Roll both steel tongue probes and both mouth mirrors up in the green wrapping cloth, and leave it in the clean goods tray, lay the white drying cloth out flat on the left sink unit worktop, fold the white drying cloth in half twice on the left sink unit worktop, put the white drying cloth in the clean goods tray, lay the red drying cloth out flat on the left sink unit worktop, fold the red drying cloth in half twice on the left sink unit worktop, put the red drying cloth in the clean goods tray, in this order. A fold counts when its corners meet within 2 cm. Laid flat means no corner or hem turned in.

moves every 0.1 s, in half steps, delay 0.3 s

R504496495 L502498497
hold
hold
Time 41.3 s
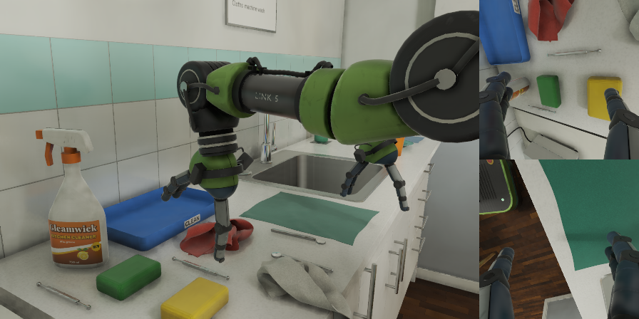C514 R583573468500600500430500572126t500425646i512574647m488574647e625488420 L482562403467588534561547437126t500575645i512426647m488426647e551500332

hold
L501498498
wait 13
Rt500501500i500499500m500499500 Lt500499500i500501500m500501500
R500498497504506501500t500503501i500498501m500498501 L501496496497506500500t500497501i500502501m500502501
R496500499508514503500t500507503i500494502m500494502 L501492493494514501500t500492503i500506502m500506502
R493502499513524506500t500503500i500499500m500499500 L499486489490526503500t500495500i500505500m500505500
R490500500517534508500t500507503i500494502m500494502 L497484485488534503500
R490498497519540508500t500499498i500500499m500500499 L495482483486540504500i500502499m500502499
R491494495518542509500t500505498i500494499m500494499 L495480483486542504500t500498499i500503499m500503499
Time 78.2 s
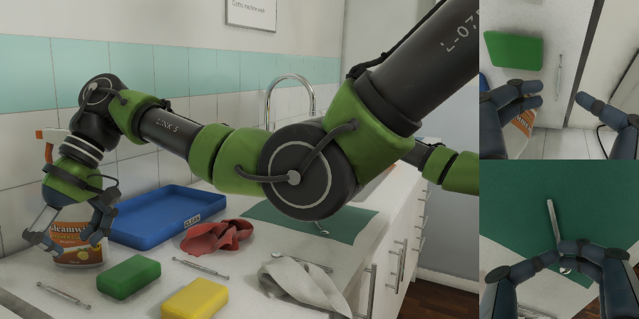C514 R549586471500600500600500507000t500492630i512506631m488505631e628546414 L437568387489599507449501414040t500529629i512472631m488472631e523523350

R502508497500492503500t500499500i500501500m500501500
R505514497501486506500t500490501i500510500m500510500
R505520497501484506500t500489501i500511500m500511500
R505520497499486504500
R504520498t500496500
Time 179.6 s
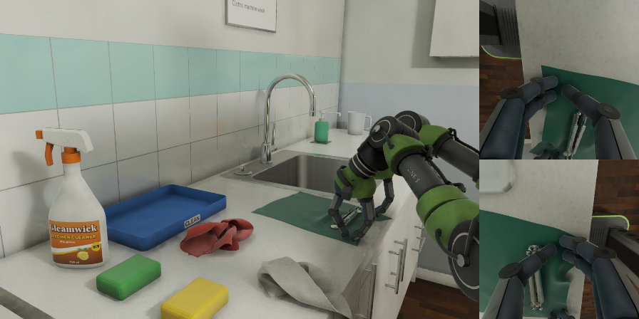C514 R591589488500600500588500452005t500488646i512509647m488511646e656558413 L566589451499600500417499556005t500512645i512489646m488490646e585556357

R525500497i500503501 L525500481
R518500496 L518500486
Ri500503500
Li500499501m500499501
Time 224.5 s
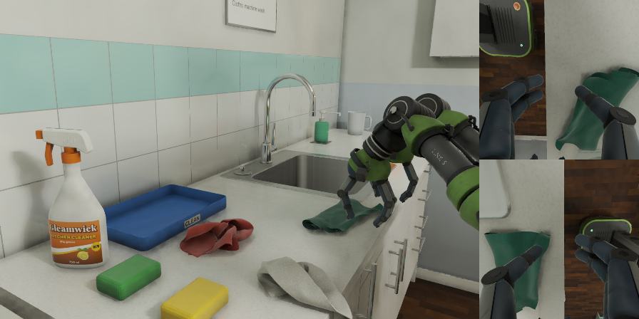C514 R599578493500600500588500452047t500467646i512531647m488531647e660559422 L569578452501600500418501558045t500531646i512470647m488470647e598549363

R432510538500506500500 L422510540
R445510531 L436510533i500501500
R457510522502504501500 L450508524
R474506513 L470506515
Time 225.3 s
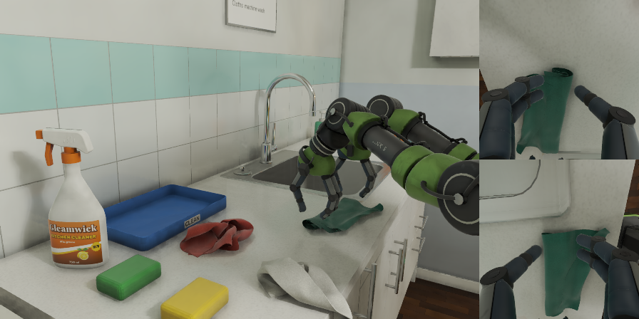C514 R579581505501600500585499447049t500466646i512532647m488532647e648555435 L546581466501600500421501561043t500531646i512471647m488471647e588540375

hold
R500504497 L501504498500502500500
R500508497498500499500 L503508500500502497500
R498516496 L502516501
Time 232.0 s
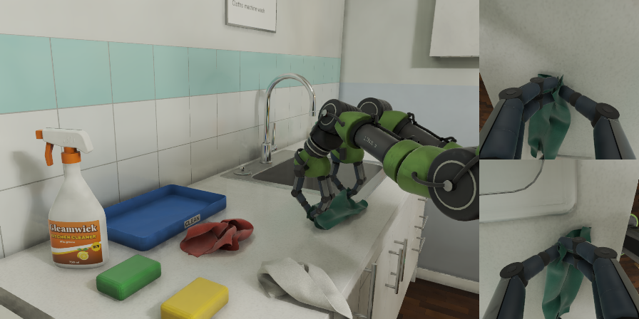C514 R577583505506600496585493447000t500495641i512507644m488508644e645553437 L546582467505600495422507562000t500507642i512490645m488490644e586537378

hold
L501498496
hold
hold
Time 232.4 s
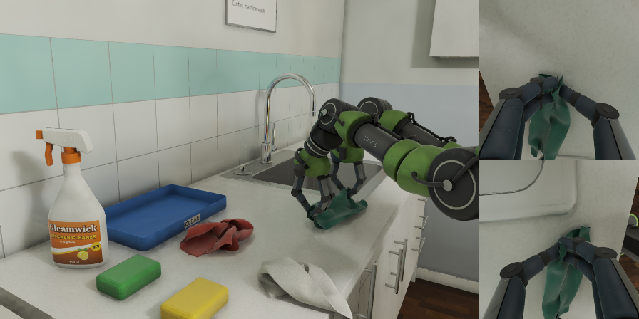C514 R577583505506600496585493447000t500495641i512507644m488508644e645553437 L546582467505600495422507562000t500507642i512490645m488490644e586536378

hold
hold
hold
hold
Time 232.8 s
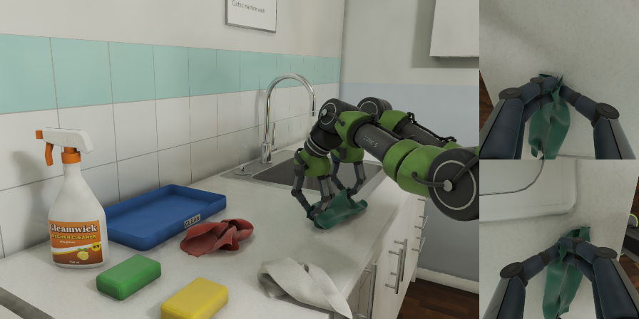C514 R577583505506600496585493447000t500495641i512507644m488508644e645553437 L546582467505600495422507562000t500507642i512490645m488490644e586537378

hold
hold
hold
hold
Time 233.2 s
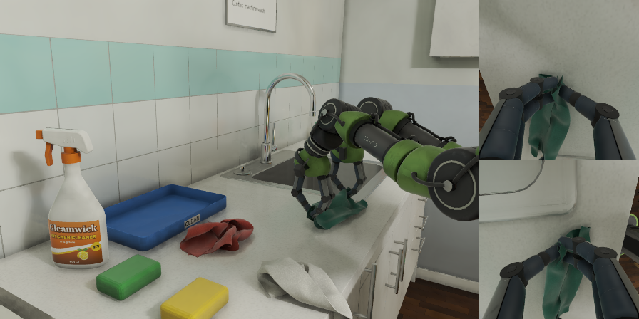C514 R577583505506600496585493447000t500495641i512507644m488508644e645553437 L546582467505600495422507562000t500507642i512490645m488490644e586537378

hold
hold
hold
hold
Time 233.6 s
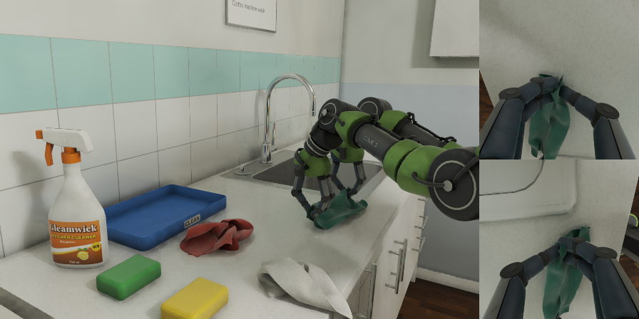C514 R577583505506600496585493447000t500495641i512507644m488508644e645553437 L546582467505600495422507562000t500507642i512490645m488490644e586537378

hold
hold
hold
hold
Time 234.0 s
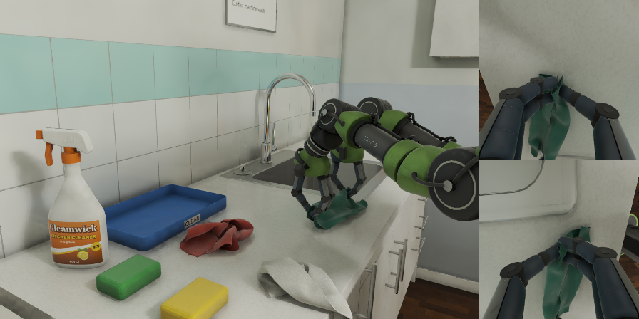C514 R577583505506600496585493447000t500495641i512507644m488508644e645553437 L546582467505600495422507562000t500507642i512490645m488490644e586537378

hold
Li500514494
hold
hold
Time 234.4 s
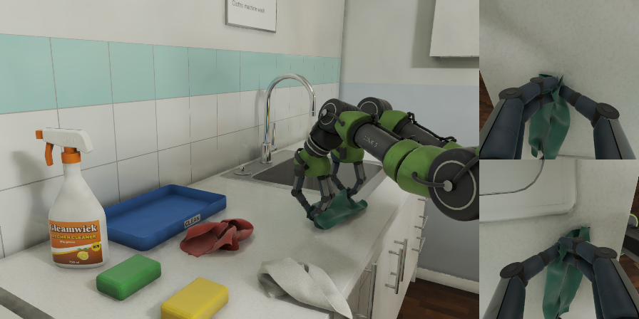C514 R577583505506600496585493447000t500495641i512507644m488508644e645553437 L546582467505600495422507562000t500507642i512490645m488490644e586537378

hold
hold
hold
hold
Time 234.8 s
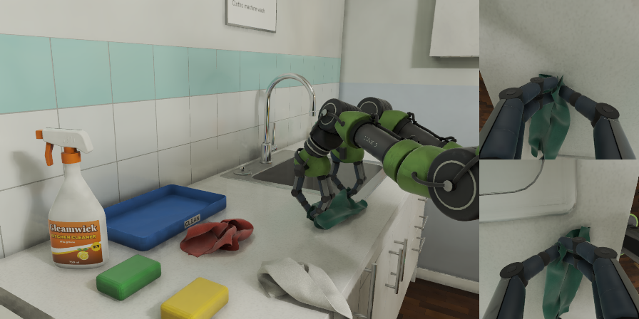C514 R577583505506600496585493447000t500495641i512507644m488508644e645553437 L546582467505600495422507562000t500507642i512490645m488490644e586537378

R500492497502500501500 L500492497502500501500
R500486497503498502500 L500486497503500502500
R498478499505498504500 L499478494505498504500
R497470498503496505500 L499472494506498505500
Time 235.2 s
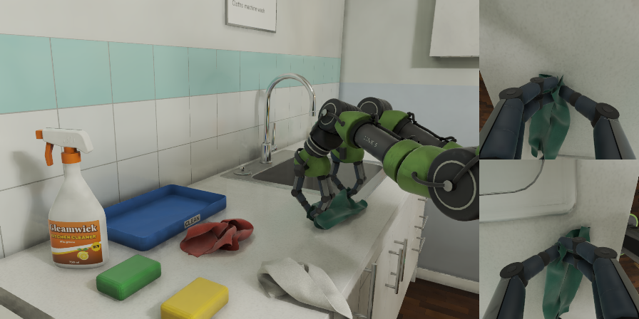C514 R577582505506600496585493447000t500495641i512507644m488508644e645553437 L546582467505600495422507562000t500507642i512490645m488490644e586537378

R496466499505494507500 L498468493506498505500
R493462499504494508500 L497464495507498508500
R490458500505492509500 L493460492507498508500
R487454497507492511500 L492454491507496511500
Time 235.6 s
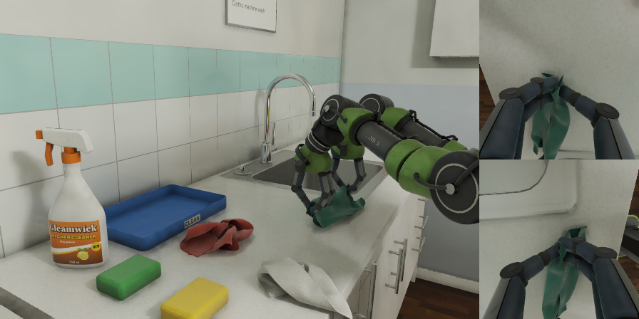C514 R577579505503600499586497449000t500495641i512507644m488508644e645553437 L546578467502600498421503561000t500507642i512490645m488490644e587538377

R482448496509492512500 L489450489507496511500
R479446494509492512500 L489446489509498512500
R477442494509490512500 L487444487509498512500
R478444495509490512500 L487444487507498513500
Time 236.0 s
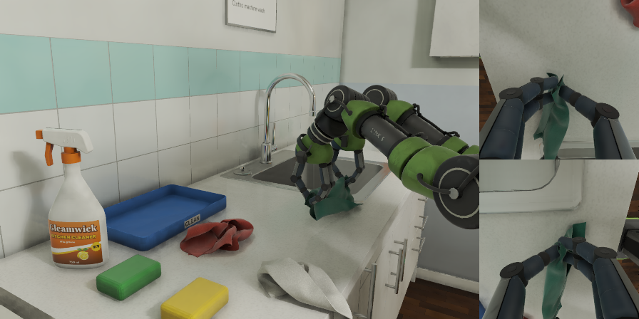C514 R574572506498600502588503453000t500495641i512507644m488508644e644553438 L544571466497600502420497560000t500507642i512490645m488490644e588539376

R481450495507492511500 L486450489507498511500
R485460496505494509500 L489460491504498508500
L493474492503500505500
R497486498
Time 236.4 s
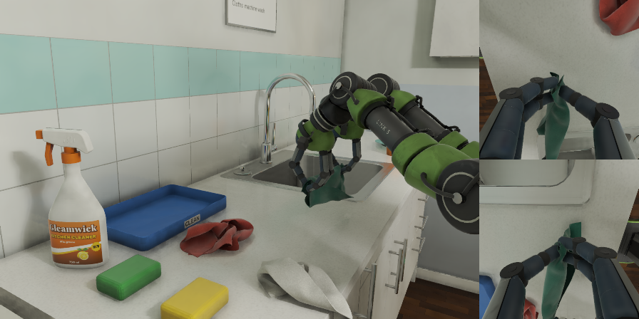C514 R571563505491599507590511458000t500495641i512507644m488508644e643552439 L542563465491599507420489559000t500507642i512490645m488490644e588540374

hold
hold
hold
hold
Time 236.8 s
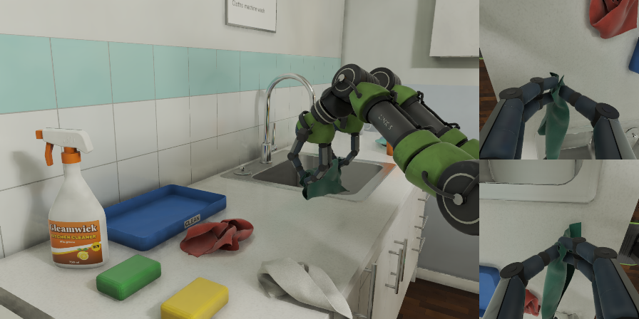C514 R569561505488599508590514459000t500495641i512507644m488508644e642552439 L541560465489599508420486558000t500507642i512490645m488490644e588540374

hold
R492486491502498501500 L492488491500500503500
R480474484505498504500 L480476484502500504500
R463458473507496508500 L463458473505498507500
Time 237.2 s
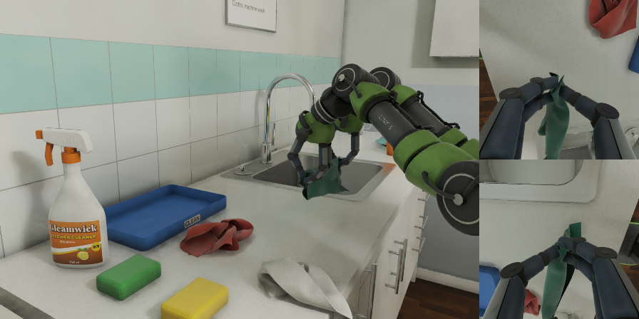C514 R569560505488599508590514459000t500495641i512507644m488508644e642552439 L541560465488599508420486558000t500507642i512490645m488490644e588540374

R449446465508494509500 L450446463507498511500
R438436459510494510500 L442438457509498512500
R437432458510494510500 L439434454507500513500
R437432458510494513500m500486494 L438434456507500513500
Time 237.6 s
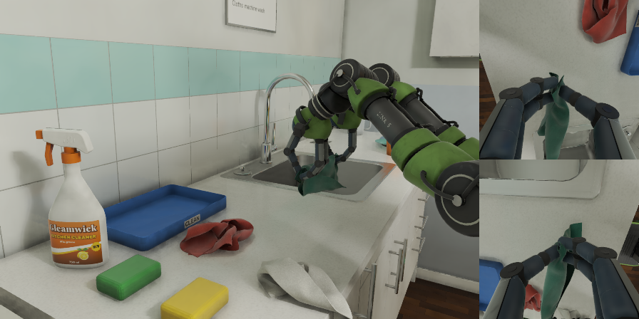C514 R564555502485598510591518462000t500495641i512507644m488508644e640551439 L536555462485598510420482558000t500507642i512490645m488490644e587540373

R437432458510492513500 L438434456507500513500
R437432458510492513500t500514493 L438434456509498515500
R437432458510494513500 L439432454509498515500
R437432458510494513500 L439432454509498515500
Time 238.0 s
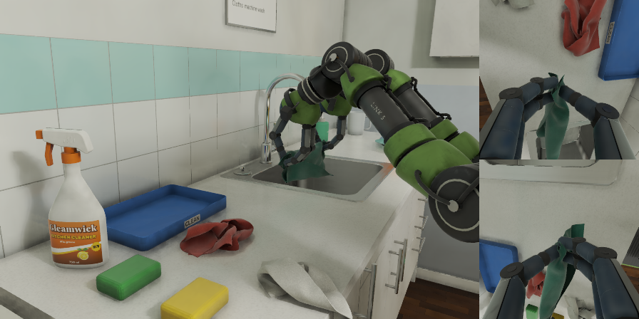C514 R553545496479597515591525466000t500495641i512507644m488508645e634549439 L525544455478597514422474557000t500507642i512490645m488490644e583541371

R435432456510494513500 L439432457507498513500
R435432456510492513500 L438434456507500513500
R437432458510492513500 L438434456509500515500
R438432459510492513500 L438434456509500515500
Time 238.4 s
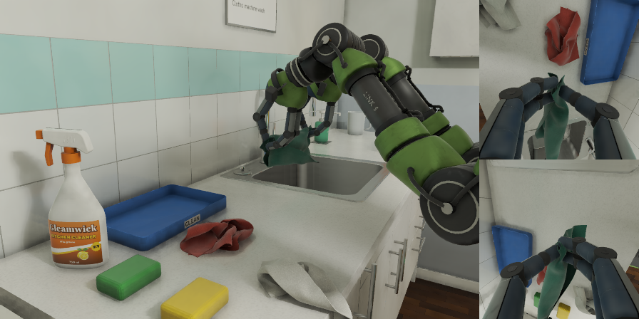C514 R542534490472594520590533471000t500495641i512507644m488508645e627546439 L515534449471594519424465554000t500507642i512490645m488490644e579540369

R439432457510494513500i500487494 L441434456510498513500
R447442463508494509500 L449442462507498511500
R460454471507496508500 L461454469505498509500
R476470481t500515492 L476472481
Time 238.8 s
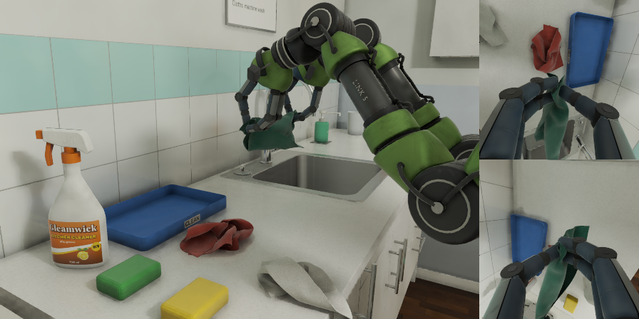C514 R532523484464590524588541477000t500495641i512507644m488508645e620543438 L504523442464590523426457552000t500507642i512490645m488490644e574539368

R490484490 L490484490
L498492496502500501500
R501496498
hold
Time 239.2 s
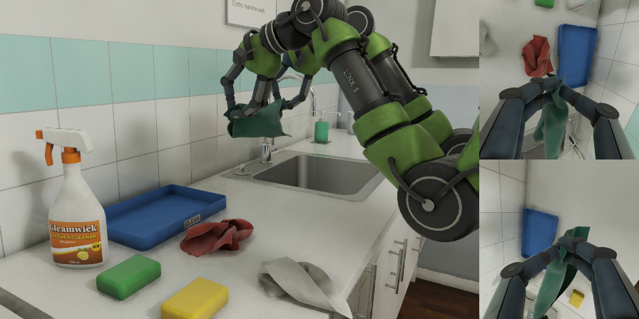C514 R526518480461589526587544480000t500495641i512507644m488508645e616540438 L499518439461588525428453551000t500507642i512490645m488490644e571538368

hold
hold
B502501500
B510507499
B522516498
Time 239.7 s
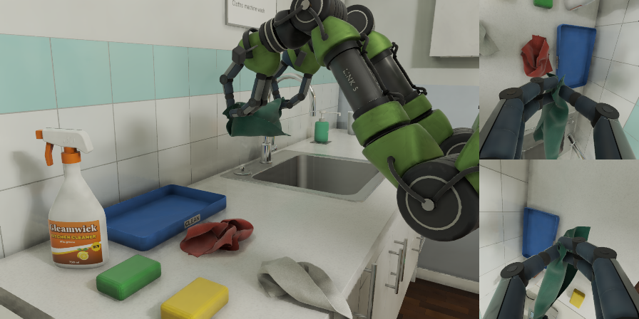C514 R526518480461588526587544480000t500495641i512507644m488508645e615540438 L499518439461588525428453551000t500507642i512490645m488490644e571538368

B533523498
B539526498
B539527498
B533524498
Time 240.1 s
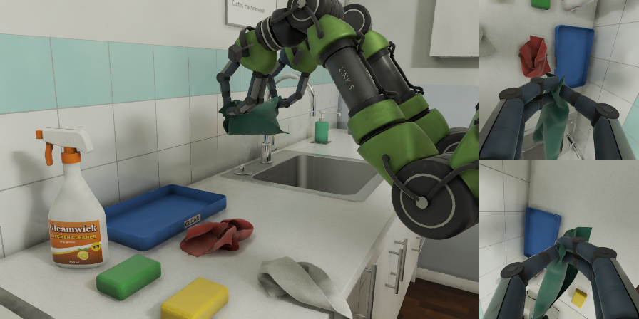C514 R521517481460588526587545479000t500495641i512507644m488508645e605540437 L493517440460588525428453551000t500507642i512490645m488490644e560538368

B523516498
B510507499
hold
hold
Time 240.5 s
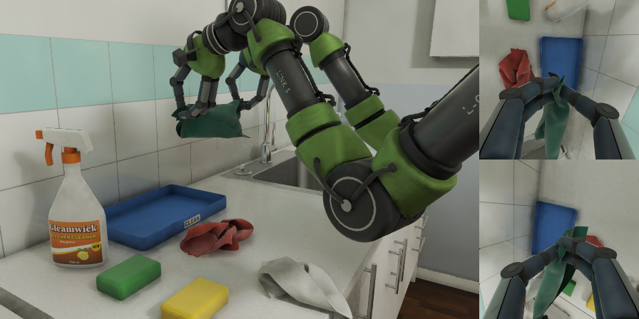C514 R498519481462589526587544479000t500495641i512507644m488508645e588540437 L470519439462589526428454551000t500507642i512490645m488490644e543538368

hold
hold
hold
hold
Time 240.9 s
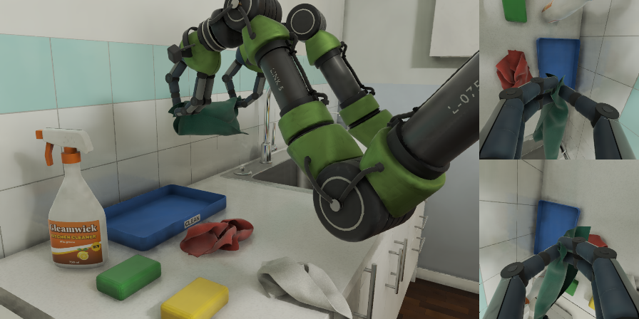C514 R501517480461588526587545479000t500495641i512507644m488508645e588540437 L473517439460588526429453552000t500507642i512490645m488490644e543538368

hold
hold
hold
hold
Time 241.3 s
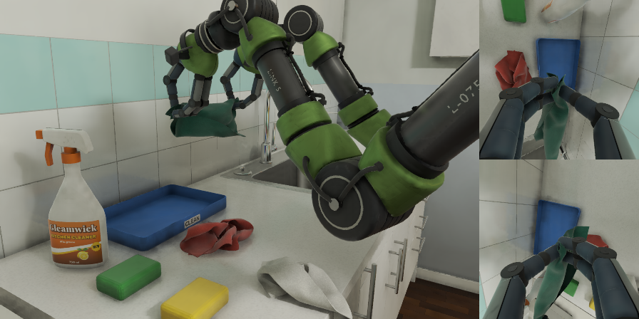C514 R498518481462589526587544479000t500495641i512507644m488508645e588540437 L471518440461588526428453552000t500507642i512490645m488490644e543538368

hold
hold
hold
hold
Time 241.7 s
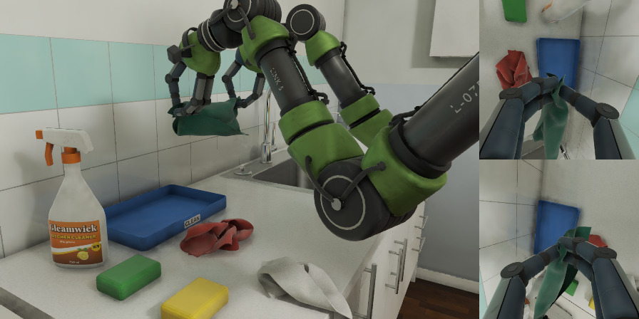C514 R499517481461588526587544479000t500495641i512507644m488508645e588540437 L472517440461588526428453552000t500507642i512490645m488490644e543538368

L504498498
R504506498e499506502 L504506498e499506502
R502520497e499520502 L501520498e499520502
R501536498e499536502 L501536498e497536500
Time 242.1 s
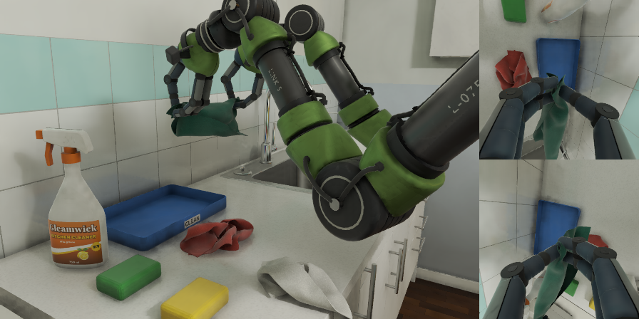C514 R499518481461588526587544479000t500495641i512507644m488508645e588540437 L471518440461588526428453552000t500507642i512490645m488490644e543538368

R501552498e500550500 L501552498e498550499
R501564498e504558498 L502564497e501560496
R501564498e504560498 L502564497e501560496
R502558497e500556500 L502558497e500556497
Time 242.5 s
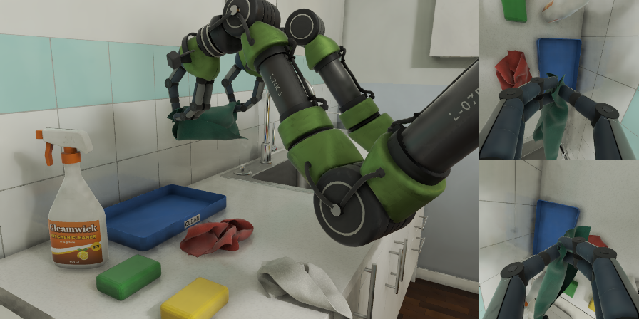C514 R499522481461588526587544479000t500495641i512507644m488508645e588545437 L472522440461588526428453552000t500507642i512490645m488490644e543543367

R502552497e499554502 L502552497e497554500
R502554497e499554502 L502554497e497554500
R501552498e499554502 L501552498e497554500
R503552500e499554502 L501552498e497554500
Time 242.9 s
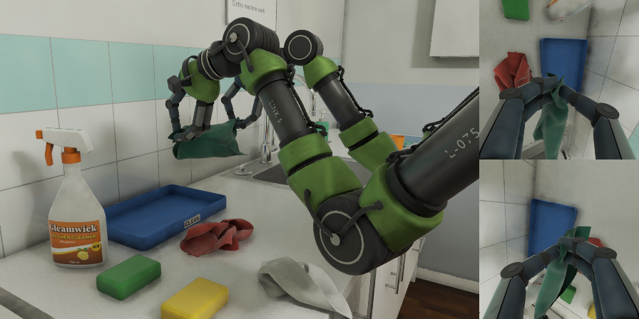C514 R499532481461588526587544479000t500495641i512507644m488508645e589555436 L472532440461588526428453552000t500507642i512490645m488490644e543553367

R503554500e499554502 L501554498e497554500
R504554498e499554502 L502554497e497554500
R502546497e495552503 L502548497e495552503
R502532497e491540505 L502532497e494542508
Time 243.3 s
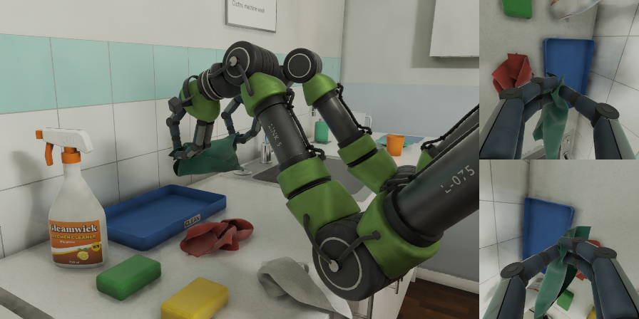C514 R499541481461588526587544479000t500495641i512507644m488508645e589564436 L472541440461588526428453552000t500507642i512490645m488490644e543562367

hold
L501504498
hold
hold
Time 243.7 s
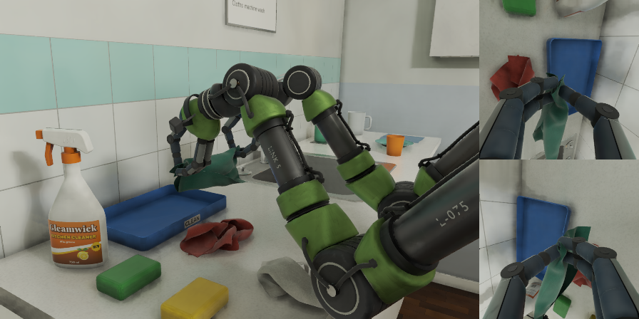C514 R499548481461588526587544479000t500495641i512507644m488508645e588571437 L472548439461588526428453552000t500507642i512490645m488490644e543569368

hold
hold
hold
hold
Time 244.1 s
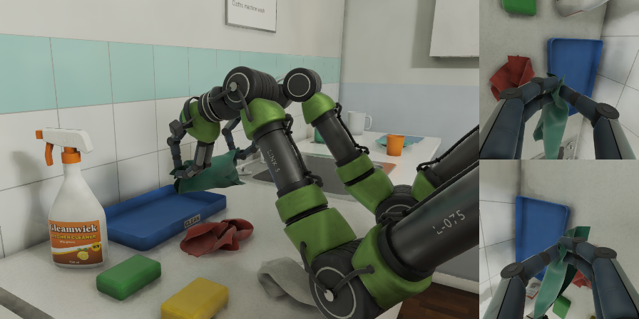C514 R499549480461588526587544479000t500495641i512507644m488508645e588571437 L472549440461588526428453552000t500507642i512490645m488490644e543569368

hold
hold
hold
hold
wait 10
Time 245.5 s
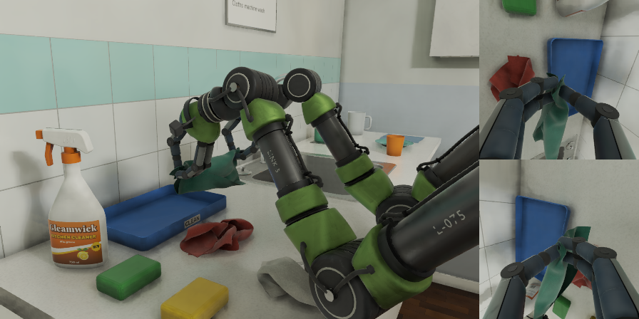C514 R499549481461588526587544479000t500495641i512507644m488508645e588571437 L472549440461588526428453552000t500507642i512490645m488490644e543569368

hold
hold
hold
hold
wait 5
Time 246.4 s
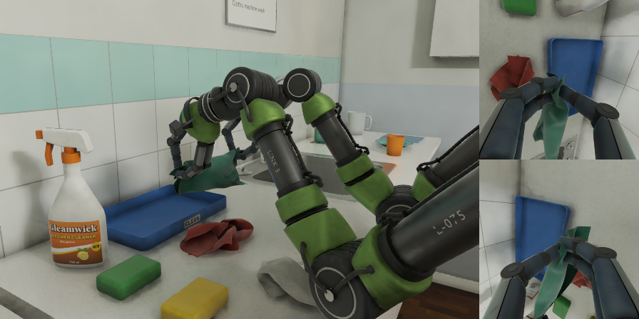C514 R499549481461588526587544479000t500495641i512507644m488508645e588571437 L472549440461588526428453552000t500507642i512490645m488490644e543569368

hold
hold
hold
hold
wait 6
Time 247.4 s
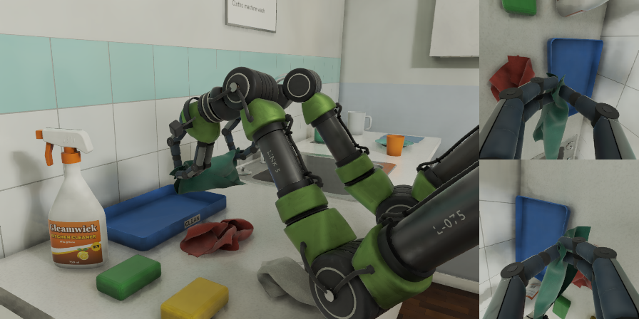C514 R499549481461588526587544479000t500495641i512507644m488508645e588571437 L472549440461588526428453552000t500507642i512490645m488490644e543569368

hold
hold
hold
hold
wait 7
